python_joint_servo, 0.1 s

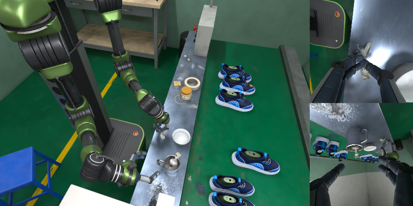R joints 47 -8 120 -128 73 12, 460 -345 937, 47 67 -57, -82 58 0, 79, tips 0 -49 145, 12 48 147, -12 48 146. L joints -46 4 95 -31 -74 -127, 437 -68 769, 0 0 -100, 100 9 0, 0, tips 0 5 146, 12 -4 147, -12 -3 148. Torso joints 606. Camera 573 -612 1680, -19 61 -77, 96 29 -1
right.servo_j([0.823, -0.140, 2.098, -2.242, 1.267, 0.210])
right.gripper.move(0.079)
right.move_thumb(0.000, -0.049, 0.145)
right.move_index(0.012, 0.048, 0.147)
right.move_middle(-0.012, 0.048, 0.146)
left.servo_j([-0.800, 0.075, 1.654, -0.544, -1.286, -2.216])
left.gripper.move(0.000)
left.move_thumb(0.000, 0.005, 0.146)
left.move_index(0.012, -0.004, 0.147)
left.move_middle(-0.012, -0.003, 0.148)
torso.move(0.606)

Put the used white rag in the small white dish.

right.gripper.move(0.080)
right.move_thumb(0.000, -0.048, 0.145)
left.servo_j([-0.800, 0.075, 1.656, -0.543, -1.287, -2.218])
left.move_thumb(0.000, -0.003, 0.143)
left.move_index(0.012, 0.002, 0.145)
left.move_middle(-0.012, 0.005, 0.145)
